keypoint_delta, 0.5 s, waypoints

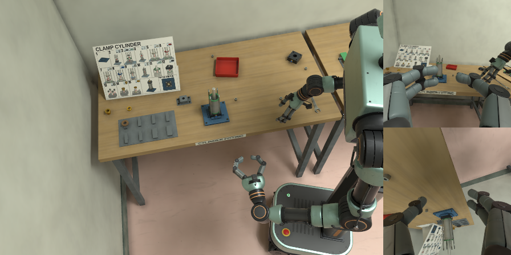R 312 1374 958, -50 87 5, -19 -6 -98, 79, tips 0 -49 145, 12 47 147, -12 47 147. L 113 1237 650, -17 -11 98, 99 0 17, 29, tips 0 24 129, 12 -23 131, -12 -23 131. Base. Camera 2317, -7 84 54, 100 9 0

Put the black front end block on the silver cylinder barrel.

R485502596579521496486503557t500500500i500500500m500500500 L500500501495500498504500500t500500500i500501500m500500500
